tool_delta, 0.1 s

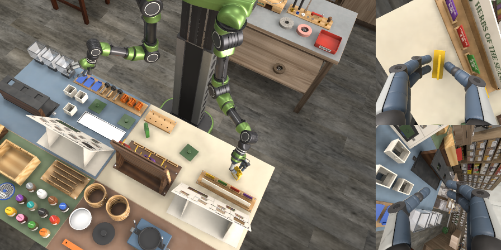R -551 1545 1173, -81 50 -32, -47 -86 -18, 32, tips 0 -25 145, 12 23 146, -12 24 147. L 421 1710 679, 18 94 -29, -85 0 -52, 24, tips 0 20 146, 12 -21 147, -12 -21 147. Base. Camera 2602, 7 87 49, 100 -8 0

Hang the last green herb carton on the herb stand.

R500500500500500500501t500500500i500500500m500500500 L513503445497501505525t500516500i500485500m500485500 B500500500
